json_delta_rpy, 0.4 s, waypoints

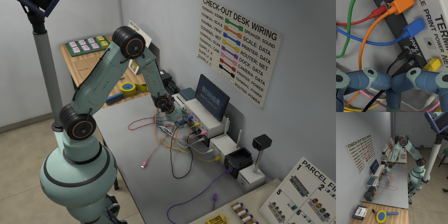R 516 38 108, 52 -1 -85, 42 -87 27, 1, tips 0 -8 133, 7 4 129, -8 7 134. Base. Camera -78 -919 1112, 36 68 -63, 88 -47 0

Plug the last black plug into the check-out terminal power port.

{"arm": {"position": {"x": 20.7, "y": -0.3, "z": -8.5}, "rotation": {"roll": 0.7, "pitch": -0.5, "yaw": -1.1}, "grip": 0.00, "thumb": {"thumb_x": 0.0, "thumb_y": 5.8, "thumb_z": -4.7}, "index": {"index_x": -2.0, "index_y": -0.8, "index_z": -1.1}, "middle": {"middle_x": 6.8, "middle_y": -5.9, "middle_z": -6.2}}}
